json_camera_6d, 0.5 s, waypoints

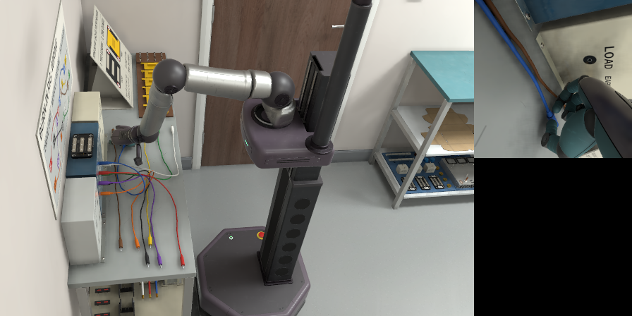R -440 -54 1882, -7 15 99, -99 -9 -5, 3, tips 18 34 106, 18 61 107, 6 43 74, -10 40 66, -21 39 59. Base. Camera 1295, 11 -72 -68
{"arm": {"position": [-0.440, -0.054, 1.882], "rotation": [-0.082, 0.984, -0.159, -0.994, -0.091, -0.054], "gripper": 0.003, "thumb": [0.018, 0.034, 0.106], "index": [0.018, 0.061, 0.107], "middle": [0.006, 0.043, 0.074], "ring": [-0.010, 0.040, 0.066], "little": [-0.021, 0.039, 0.059]}, "base": [0.000, 0.000, 0.000]}

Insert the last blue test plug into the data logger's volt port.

{"arm": {"position": [-0.440, -0.049, 1.886], "rotation": [-0.105, 0.982, -0.157, -0.993, -0.112, -0.037], "gripper": 0.006, "thumb": [0.018, 0.033, 0.107], "index": [0.018, 0.061, 0.108], "middle": [0.006, 0.043, 0.074], "ring": [-0.010, 0.040, 0.066], "little": [-0.021, 0.039, 0.060]}, "base": [0.000, 0.000, 0.000]}
